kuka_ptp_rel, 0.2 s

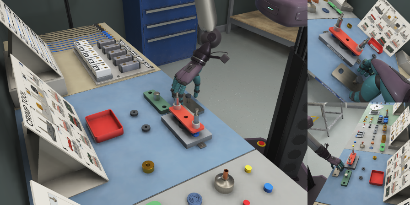R joints 21 82 25 115 -8 -39 -46, 423 113 812, -1 1 -100, 85 53 0, 60, tips 15 9 125, 21 85 125, 4 83 126, -12 82 122, -28 84 110. Torso joints 861. Camera 580 995 1401, -2 -83 -56, -100 5 -4

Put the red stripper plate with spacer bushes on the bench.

PTP_REL {A1 -0.28, A2 -5.82, A3 1.45, A4 3.79, A5 3.03, A6 1.32, A7 0.17}
GRIP(63.4)
SET_thumb({thumb_x -0.1, thumb_y 1.0, thumb_z 0.0})
SET_index({index_x 0.1, index_y -2.3, index_z 0.1})
